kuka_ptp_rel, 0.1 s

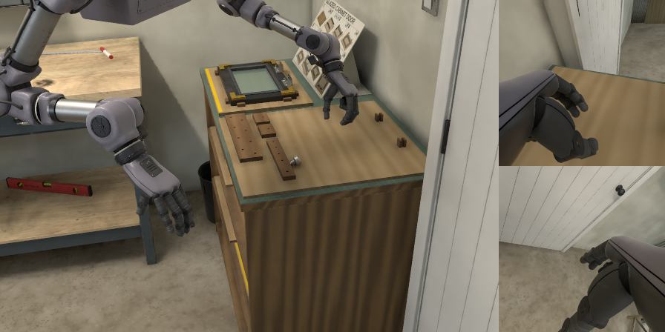R joints -42 14 136 0 -58 8, 257 -318 173, -1 -10 -100, 100 5 -2, 96, tips 15 -12 123, 26 105 124, 5 106 125, -16 106 122, -40 102 103. L joints -24 46 103 68 -42 -3, 347 397 105, -11 -38 -92, -99 13 6, 41, tips 15 -19 124, 23 -75 125, 5 -75 125, -11 -40 67, -27 -38 59. Torso joints 678. Base. Camera 897 -1041 843, -44 74 -51, 87 49 -4

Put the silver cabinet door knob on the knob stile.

R: PTP_REL {A1 0.01, A2 0.07, A3 0.00, A4 0.01, A5 0.00, A6 0.06}
L: PTP_REL {A1 1.74, A2 -1.34, A3 -1.01, A4 2.96, A5 -3.84, A6 -4.80}
L: GRIP(41.4)
